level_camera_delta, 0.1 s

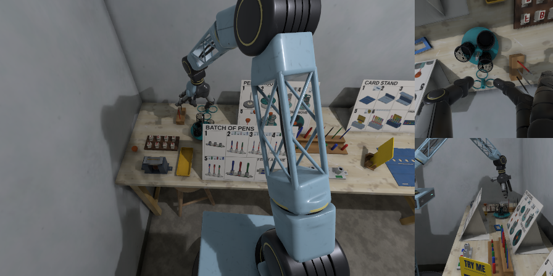R -37 708 738, 5 99 15, -96 1 27, 41, tips 0 -33 176, 30 120 161, 0 31 178, -30 120 161. Camera 897, 0 81 59, 100 0 0

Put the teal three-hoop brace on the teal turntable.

R513514550499468501501t500500500i500503496m500501500r500503496
